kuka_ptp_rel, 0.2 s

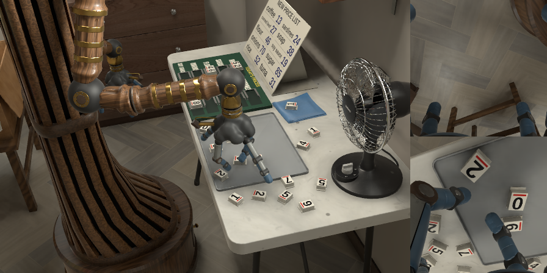R joints -8 -23 42 117 16 -99 -43, 298 -497 804, 0 1 -100, 97 24 0, 36, tips 0 -28 179, 146 0 157, 0 28 179, -146 0 158. L joints -1 -30 23 89 13 -62 65, 198 419 567, 0 0 -100, 0 -100 0, 195, tips 0 110 179, 110 0 179, 0 -110 179, -110 0 179. Torso joints 508. Base. Camera -242 -1572 1774, 31 75 -58, 90 -44 -8

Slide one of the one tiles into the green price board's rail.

R: PTP_REL {A1 -0.63, A2 0.72, A3 6.31, A4 -2.87, A5 1.38, A6 0.50, A7 -7.69}
